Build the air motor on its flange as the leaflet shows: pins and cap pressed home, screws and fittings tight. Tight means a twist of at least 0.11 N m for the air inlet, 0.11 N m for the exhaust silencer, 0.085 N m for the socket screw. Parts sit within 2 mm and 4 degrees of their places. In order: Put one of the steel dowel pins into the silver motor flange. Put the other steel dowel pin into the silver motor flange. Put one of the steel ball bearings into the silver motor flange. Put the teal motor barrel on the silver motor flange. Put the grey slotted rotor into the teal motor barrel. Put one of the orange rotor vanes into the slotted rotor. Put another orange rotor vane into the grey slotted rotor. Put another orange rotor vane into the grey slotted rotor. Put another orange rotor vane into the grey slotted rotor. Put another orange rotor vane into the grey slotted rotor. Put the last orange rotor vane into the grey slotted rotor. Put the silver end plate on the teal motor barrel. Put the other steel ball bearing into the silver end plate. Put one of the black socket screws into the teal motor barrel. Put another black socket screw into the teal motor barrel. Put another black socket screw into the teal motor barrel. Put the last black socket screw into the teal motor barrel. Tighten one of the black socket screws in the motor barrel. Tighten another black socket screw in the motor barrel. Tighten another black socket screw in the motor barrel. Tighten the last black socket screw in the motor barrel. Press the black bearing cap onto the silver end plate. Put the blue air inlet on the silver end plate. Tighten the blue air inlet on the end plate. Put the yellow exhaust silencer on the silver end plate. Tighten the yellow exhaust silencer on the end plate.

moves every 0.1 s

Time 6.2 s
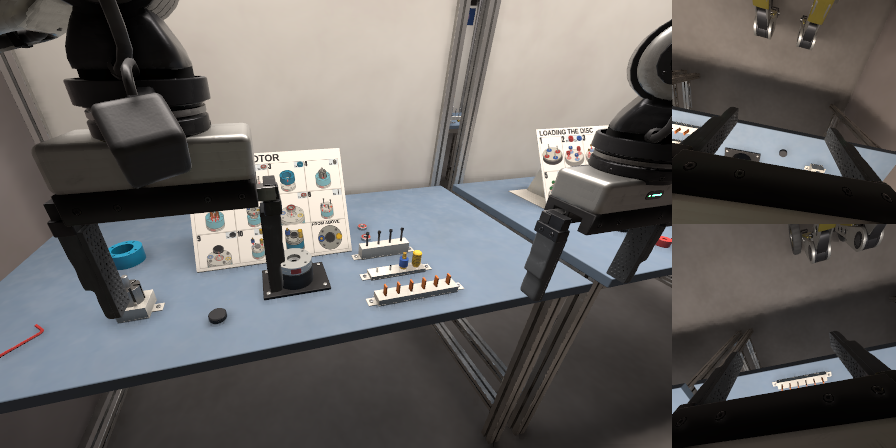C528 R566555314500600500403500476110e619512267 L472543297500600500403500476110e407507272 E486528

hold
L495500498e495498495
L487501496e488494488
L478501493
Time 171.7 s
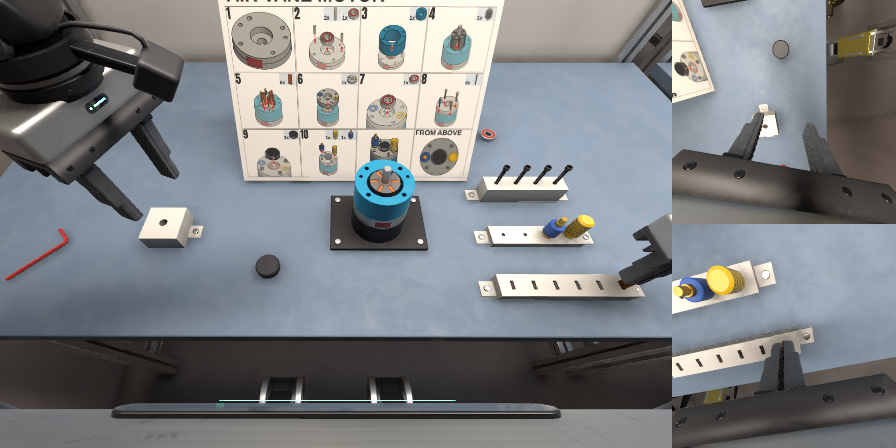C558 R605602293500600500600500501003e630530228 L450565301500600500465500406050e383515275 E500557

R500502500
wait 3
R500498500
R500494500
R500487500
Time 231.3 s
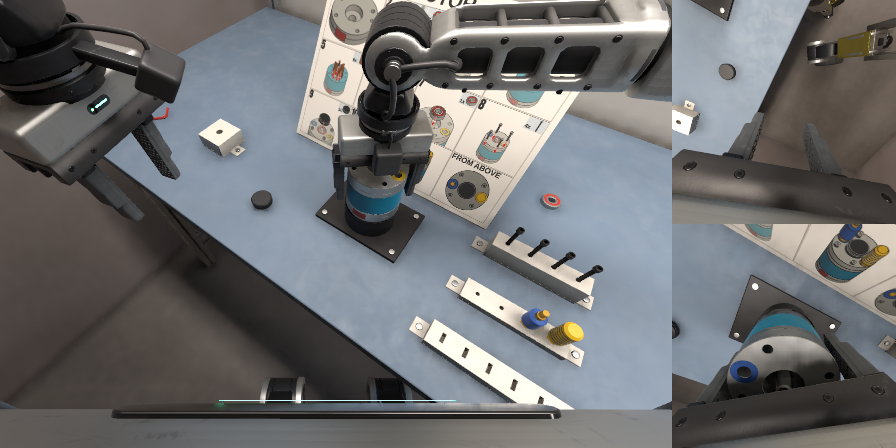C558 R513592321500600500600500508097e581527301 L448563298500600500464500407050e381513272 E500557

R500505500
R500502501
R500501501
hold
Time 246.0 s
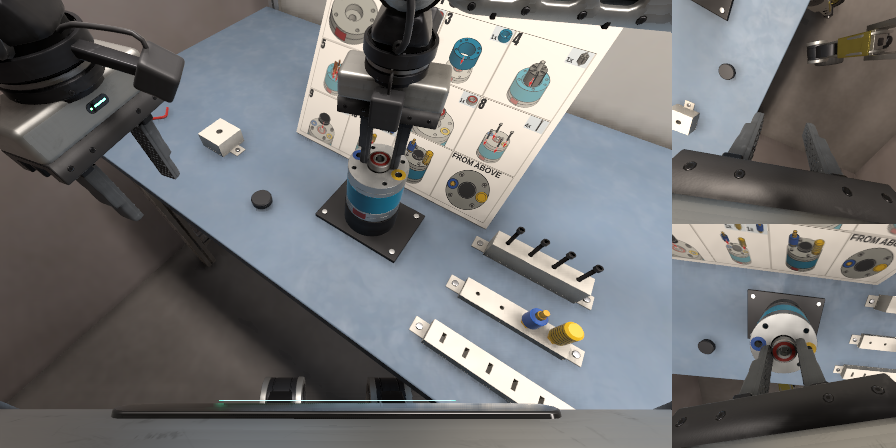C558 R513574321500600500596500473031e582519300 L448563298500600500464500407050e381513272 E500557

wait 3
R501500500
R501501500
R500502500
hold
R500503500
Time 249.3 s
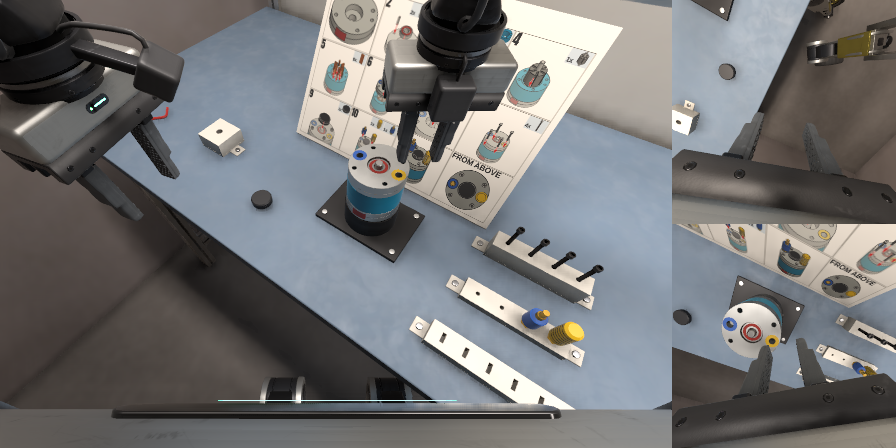C558 R525568316500600500600500505032e593517295 L448563298500600500464500407050e381513272 E500557

R524504491499483500500
R523504491500482500500
R523503491500482500497
R522503491500483499507
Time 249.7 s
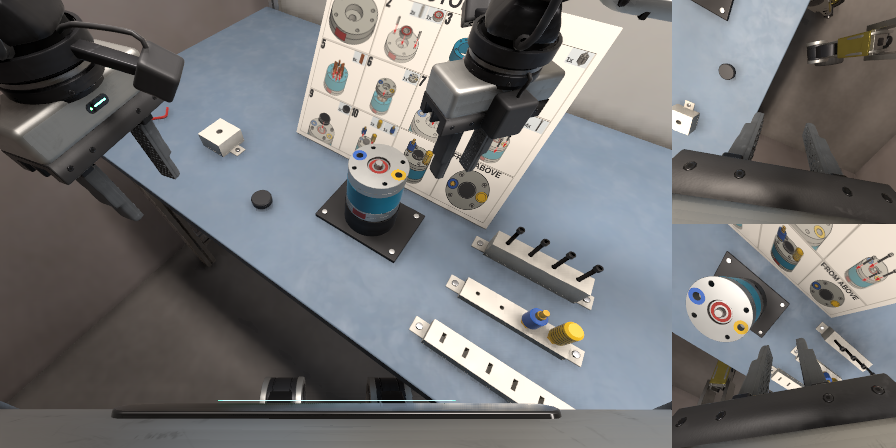C558 R536569312499600500595501532029e602519288 L448563298500600500464500407050e381513272 E500557

R523504492500483499500
R523504491500483500500
R524503491500482500497
R524501491500482500500
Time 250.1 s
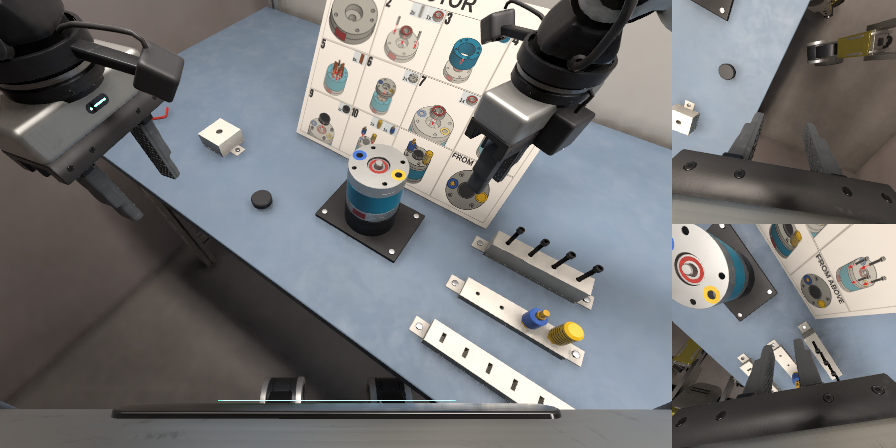C557 R549571312500600500584500555026e614521283 L451563303500600500463500407050e384514278 E500557

R524500491500483500500
R523501490500483500500
R523502491500482500500
R523504491499482499500
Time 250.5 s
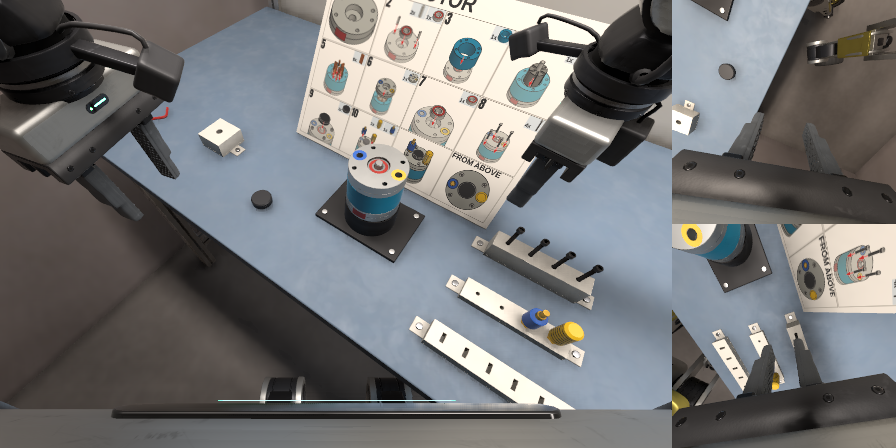C558 R556571304499600500565500576026e618522269 L448563298500600500464500407050e381513272 E500557

R522512492499484499497
R518523495500487500500
R513529499500491500500
R507529502500496500500e502505495
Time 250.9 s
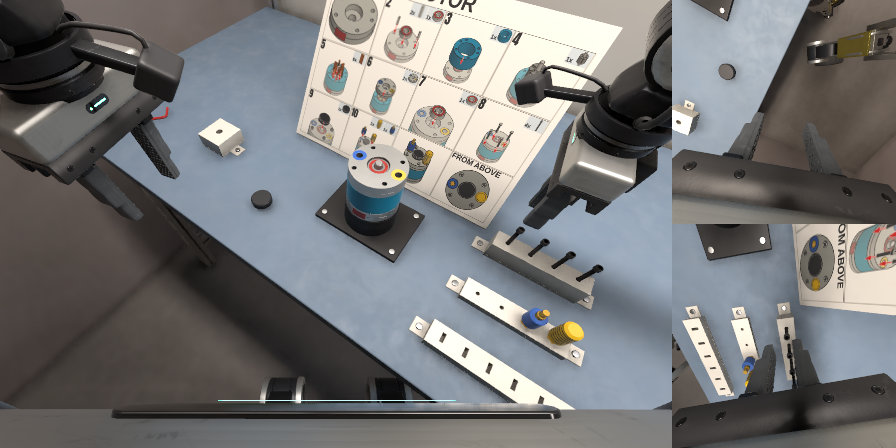C557 R567582307500600500552500585023e625526264 L451563303500600500463500407050e384514278 E500557

R503524503
R502516502
R501509501
hold
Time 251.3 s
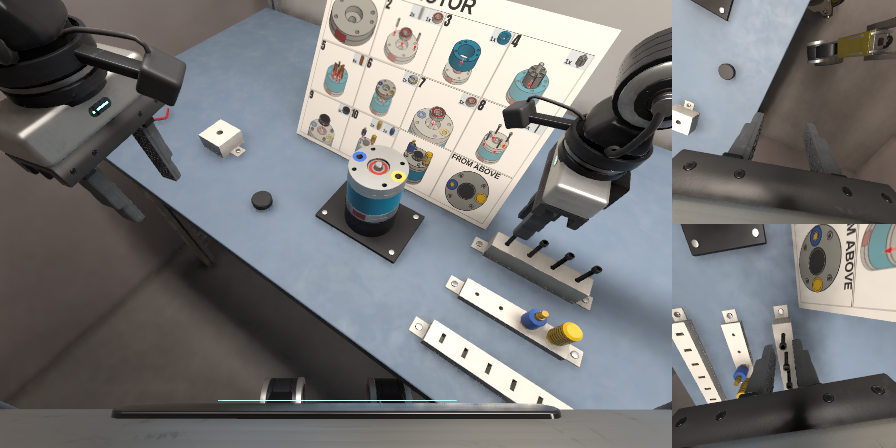C558 R564588303500600500551500586023e622528261 L448563298500600500464500407050e381513272 E500557

hold
hold
R500504498500500500496
R501508497500500500493
R501508498
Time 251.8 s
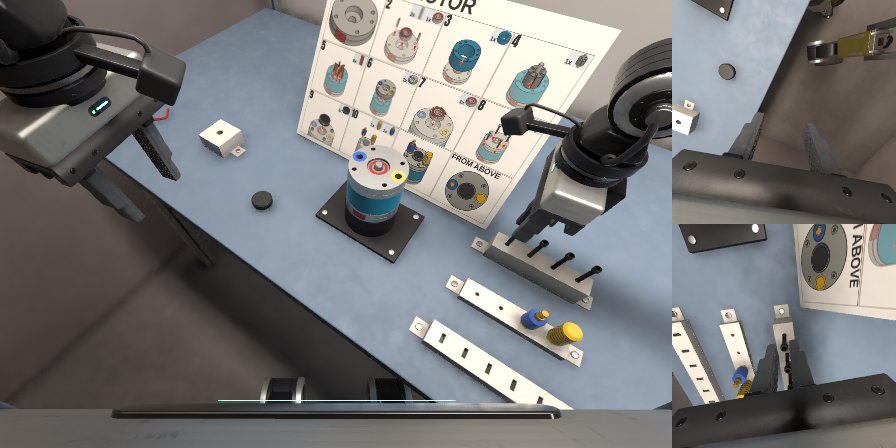C558 R564590303500600500551500586016e622528261 L448563298500600500464500407050e381513272 E500557

R501506500
hold
R500501500
R500500500500500500485
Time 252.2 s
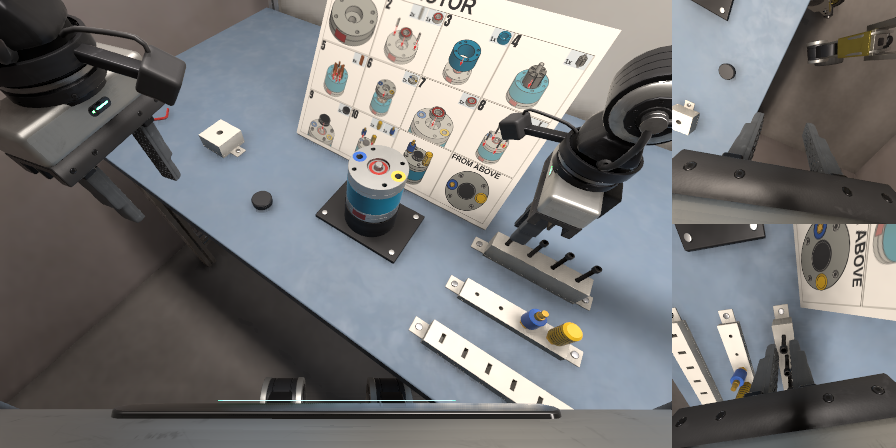C558 R564592303500600500551500586009e622529261 L448563298500600500464500407050e381513272 E500557

hold
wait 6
R500497500
R500494500
R500488500
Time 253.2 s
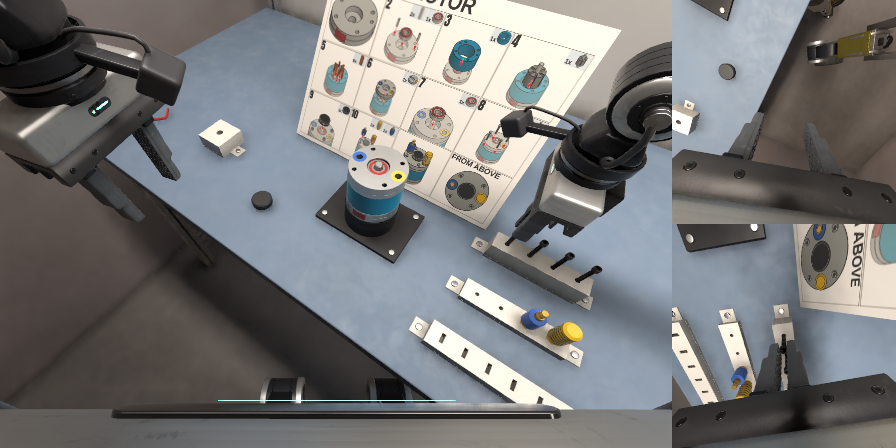C558 R564590303500600500551500586009e623528260 L448563298500600500464500407050e381513272 E500557

R500483499
R500477499
R500471501
R500465501
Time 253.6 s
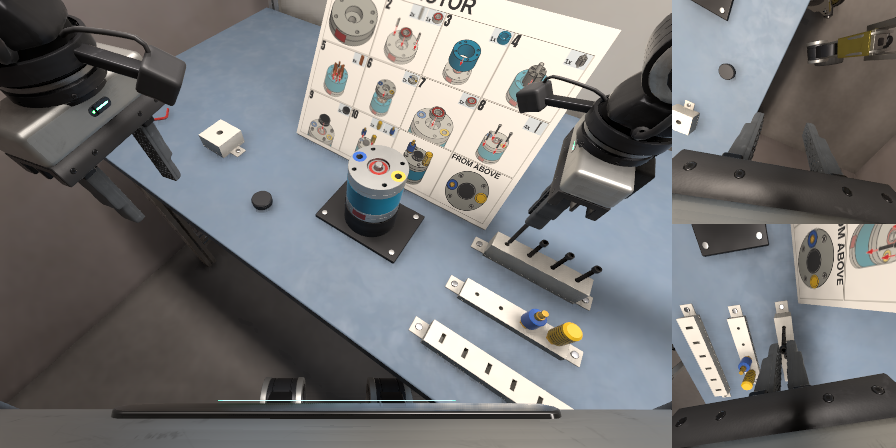C557 R568581306500600500552500585009e626526263 L451564303500600500463500407050e384514278 E500557

R499462501
R495461502
R490462505e492485515
R483466508
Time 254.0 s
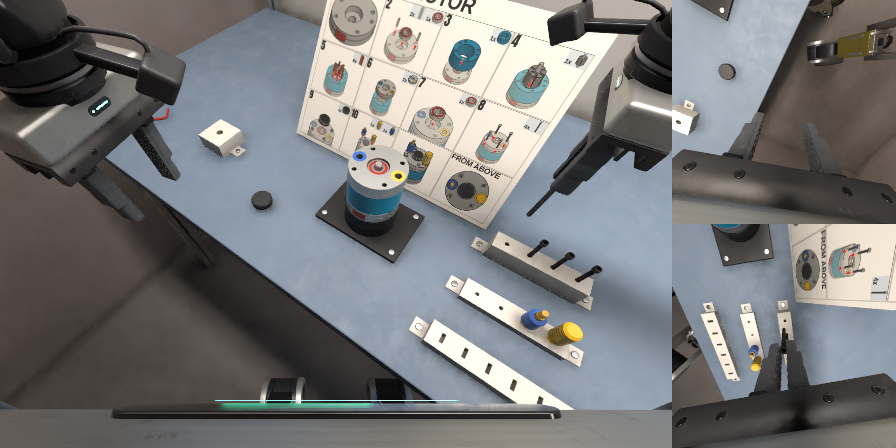C557 R565564308500600500552500585009e624521267 L451564303500600500463500407050e384514278 E500557

R477471510
R470479513
R465487517
R464494519
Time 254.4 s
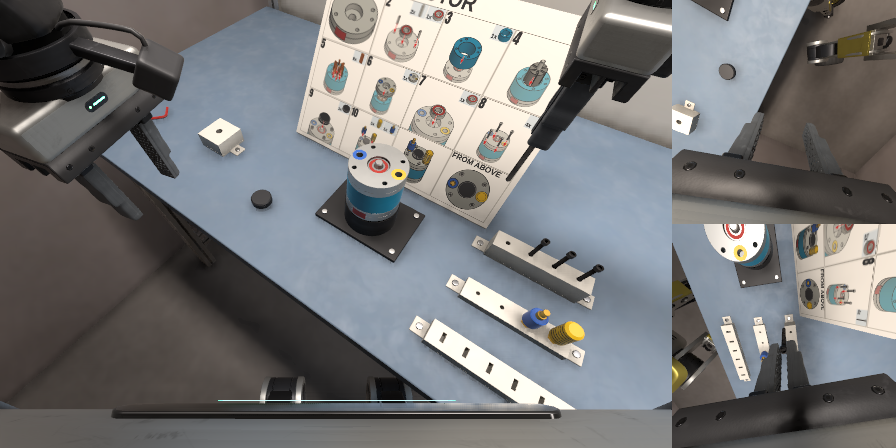C557 R553553313500600499552500585009e615515280 L451563303500600500463500407050e384513278 E500557

R465498519
R466498518
R466496519e471491524
R466496519
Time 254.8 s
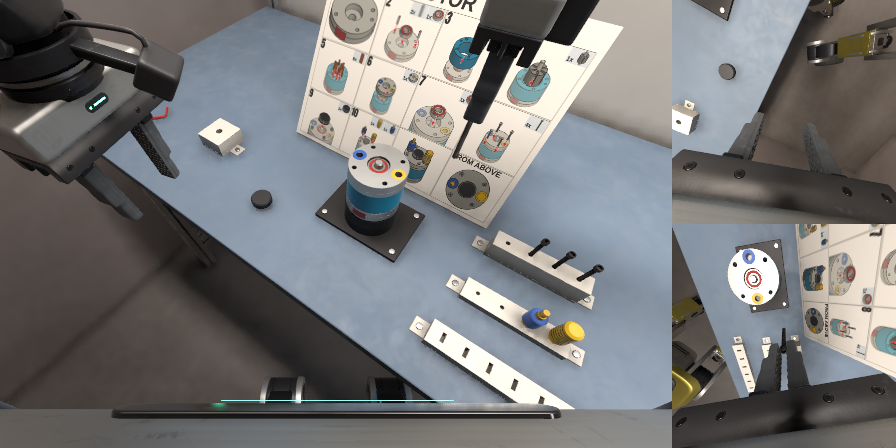C557 R538552322500600499552501585009e602512293 L451563303500600500463500407050e384513278 E500557

R466496518
R466497517
R467498517
R469500516
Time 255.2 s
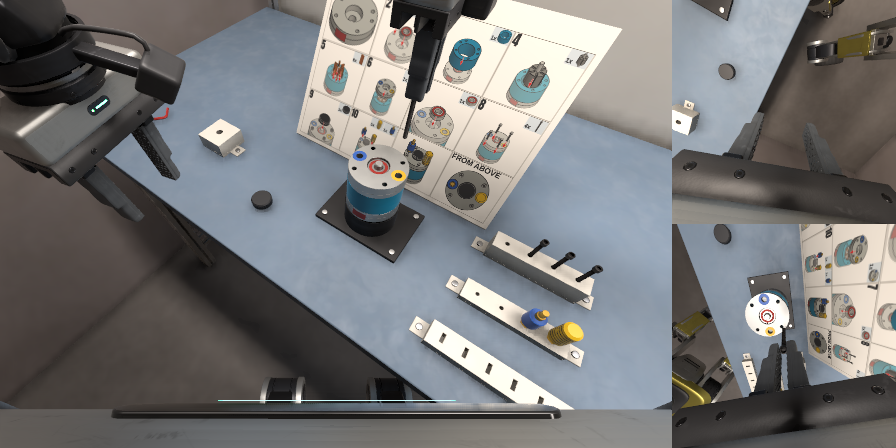C558 R519550325500600499551501586009e584509298 L448563298500600500464500407050e381513272 E500557

R474504514
R484509509
R493513504
R498511502
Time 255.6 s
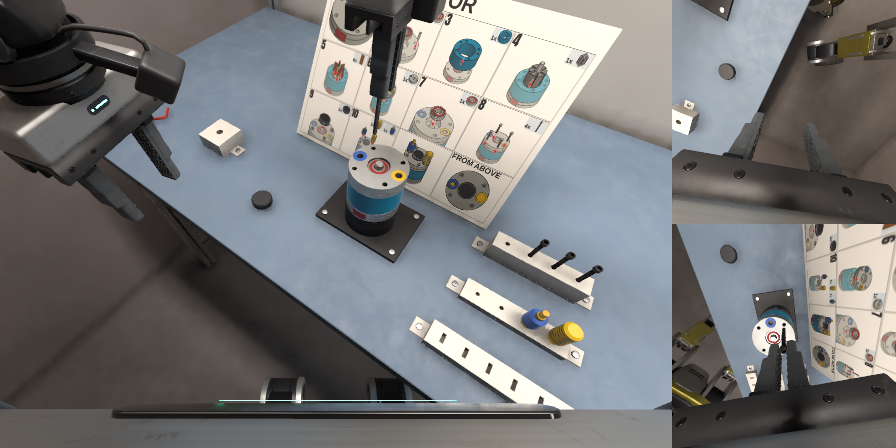C558 R512554330500600500551500586009e577511301 L448563298500600500464500407050e381513272 E500557

R500507500
hold
R500501500
hold
hold
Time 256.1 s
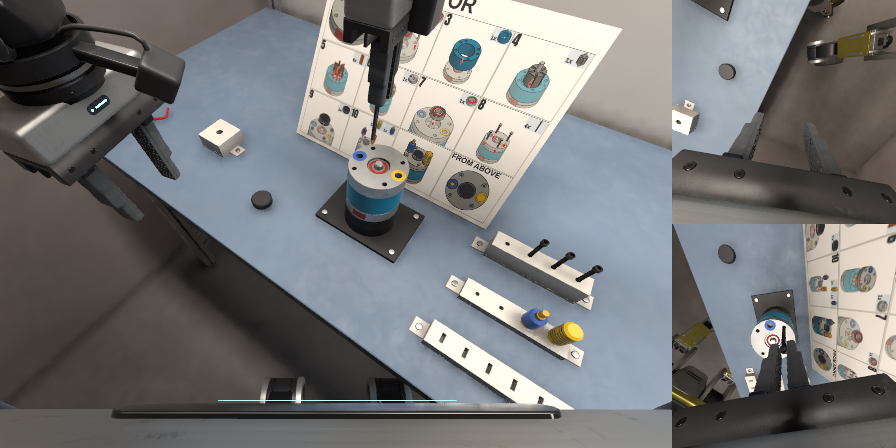C557 R515556334500600500552500585009e580512305 L451563303500600500463500407050e384514278 E500557

hold
R500502499
R501504499
R501505499
R501505499
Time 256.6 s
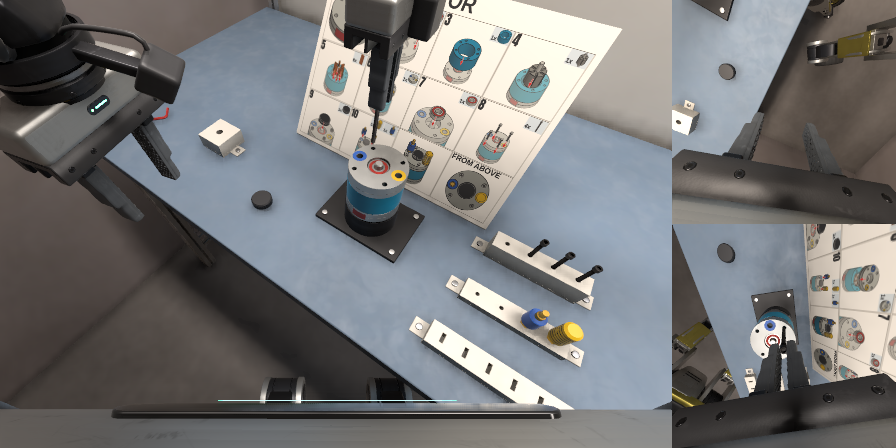C558 R512557329500600500551500586009e577512301 L448563298500600500464500407050e381513272 E500557

R501505499
R501505500
R501504500
hold
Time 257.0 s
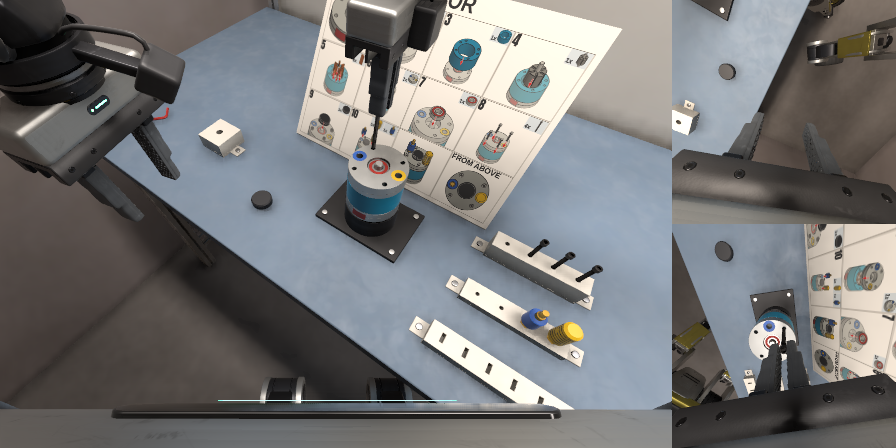C558 R512559329500600500551500586009e578513301 L448563298500600500464500407050e381513272 E500557

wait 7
R499500500
hold
hold
hold
hold
hold
R500501501
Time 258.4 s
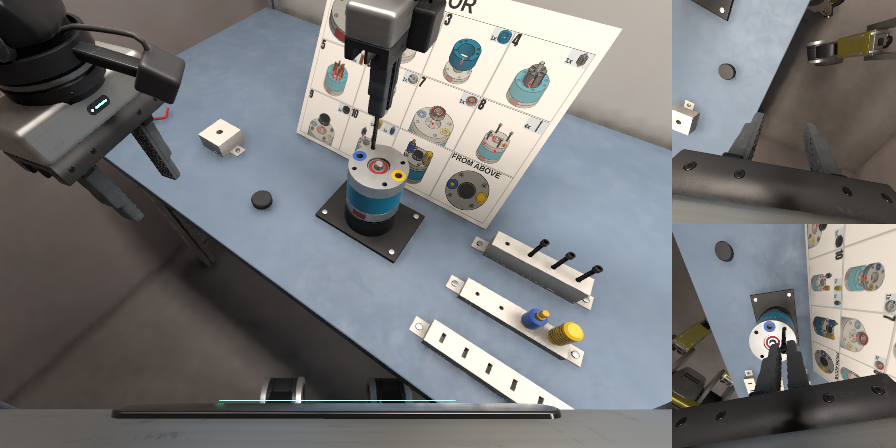C558 R512559329500600500551500586009e578513301 L448563298500600500464500407050e381513272 E500557

R500502501
R500502501
R500502500
R500502500
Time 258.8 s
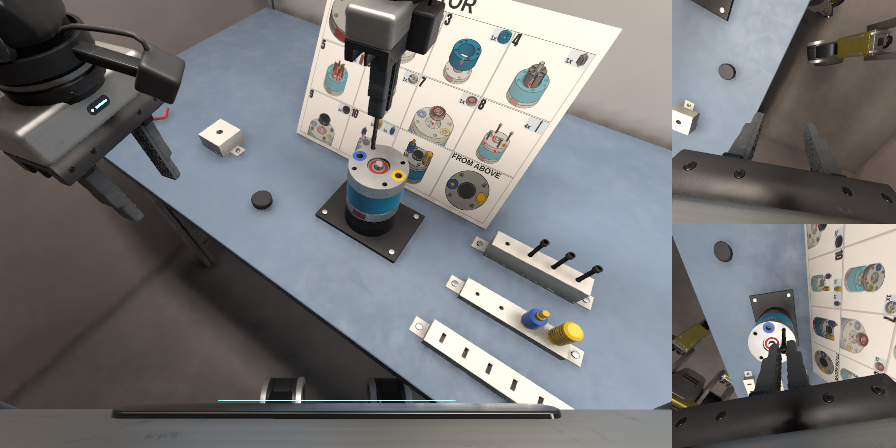C558 R512560329500600500551500586009e578514302 L448563298500600500464500407050e381513272 E500557

R500502499
R499502499
R499503500
R500504500
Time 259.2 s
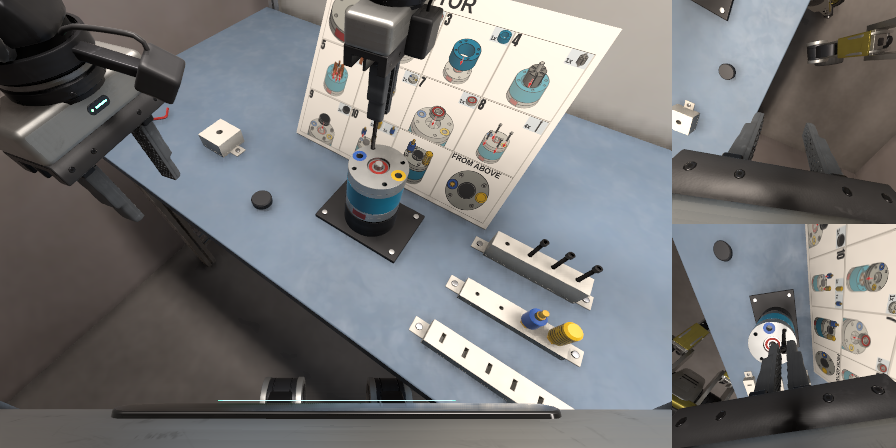C557 R515562334500600500552500585009e581515305 L451563303500600500463500407050e384514278 E500557

R500505500
R500505500
R500505500
R500505500
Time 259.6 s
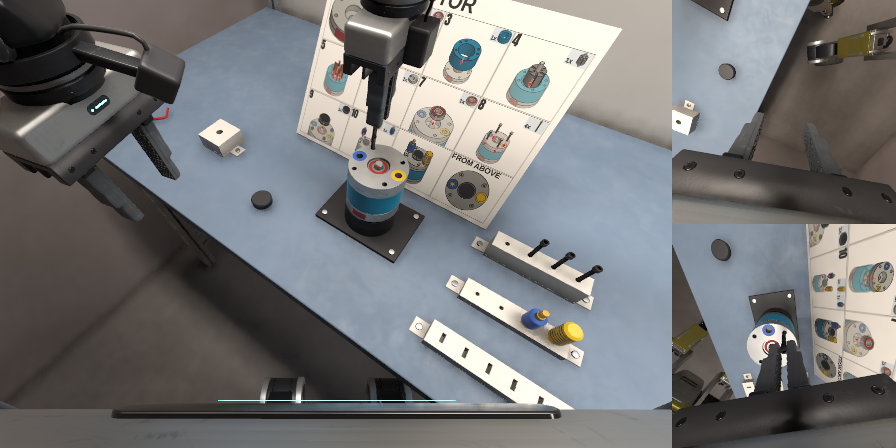C558 R512564329500600500551500586009e578515302 L448563298500600500464500407050e381513272 E500557

R500506500
R500506500
R500505500
R500505500
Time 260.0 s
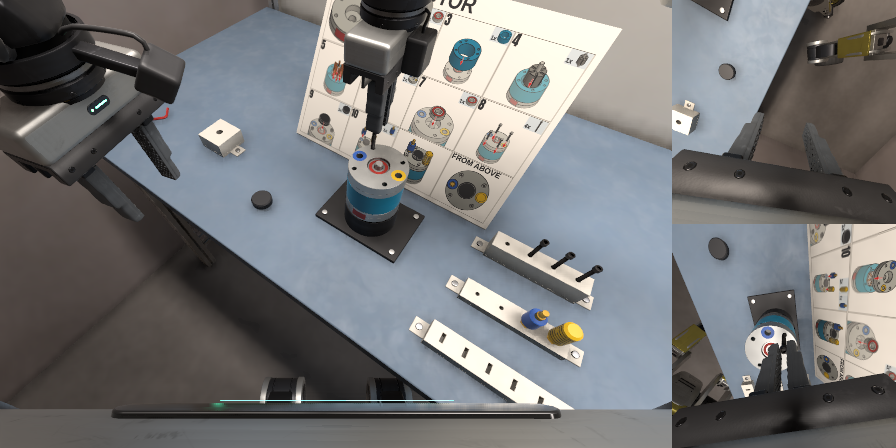C558 R512566329500600500551500586009e578517302 L448563298500600500464500407050e381513272 E500557

R499506501
R499506501
R500506500
R501506499
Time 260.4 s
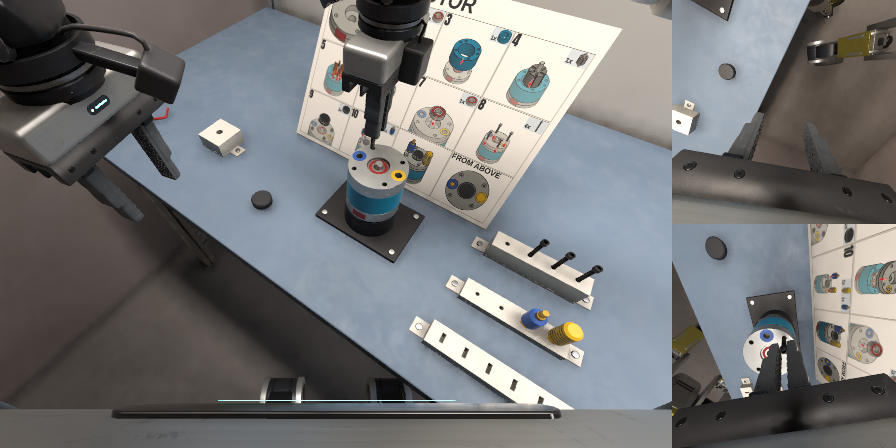C558 R511569330500600500551500586009e578518302 L448563298500600500464500407050e381513272 E500557

R501506500
R500506500
R499505500
R499505500
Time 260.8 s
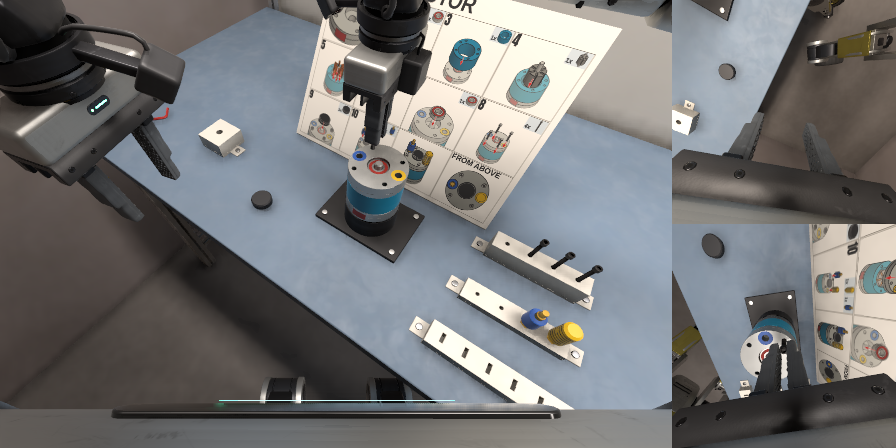C558 R512571329500600500551500586009e578519302 L448563298500600500464500407050e381513272 E500557

R500505500
R500505500
R500505500
R500505500
